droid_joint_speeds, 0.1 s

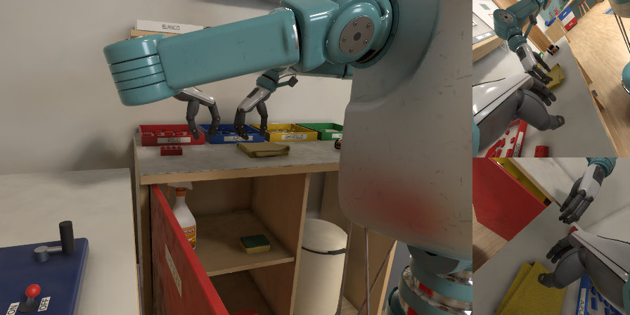R joints 94 -19 -83 45 88 -66 -27, 513 193 833, -1 -17 -99, 4 98 -17, 36, tips 15 21 125, 21 72 126, 4 73 126. L joints 36 73 -20 99 113 -71 -61, 473 356 848, 4 -13 -99, -34 93 -14, 36, tips 15 -22 125, 21 -72 126, 4 -72 126. Torso joints 191. Camera -318 554 1013, 90 -34 -27, -34 -94 5

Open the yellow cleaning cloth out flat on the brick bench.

[0.00, -0.01, 0.00, -0.01, 0.00, 0.00, 0.00, 0.63, 0.000, 0.000, 0.000, 0.000, 0.000, 0.000, 0.000, 0.000, 0.000, 0.00, 0.00, 0.00, -0.01, 0.00, 0.00, -0.01, 0.63, 0.000, 0.000, 0.000, 0.000, 0.000, 0.000, 0.000, 0.000, 0.000, 0.000]
